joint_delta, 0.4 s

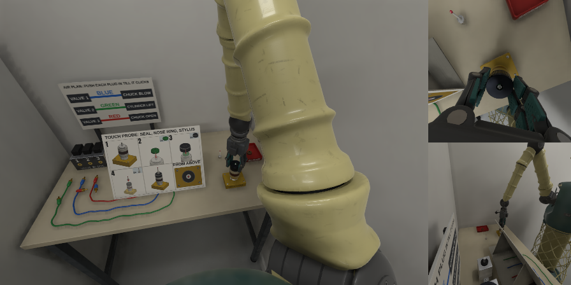R joints 142 11 -31 127 37 -18 4, 498 -498 127, 0 0 -100, -95 -32 0, 48. Torso joints 780. Base. Head -40 40. Camera 115 -55 739, 59 -49 -64, -64 -77 0

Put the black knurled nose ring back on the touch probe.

R447425455500712430826490 B500500500 E501500
